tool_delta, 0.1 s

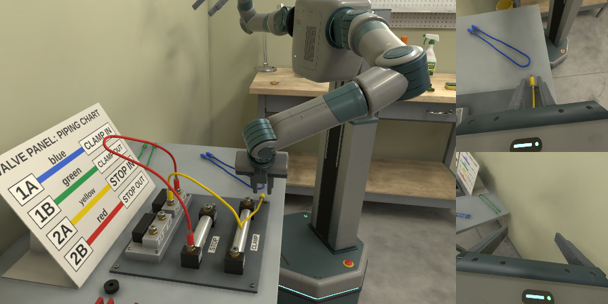R -115 66 1731, -68 64 -36, -57 -16 80, 128. L 98 504 867, 9 82 56, 99 0 -16, 28. Base. Camera 549, 0 41 91, 100 0 0

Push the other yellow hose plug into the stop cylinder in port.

R500500500500500500500 L494500520501497500500 B500500500
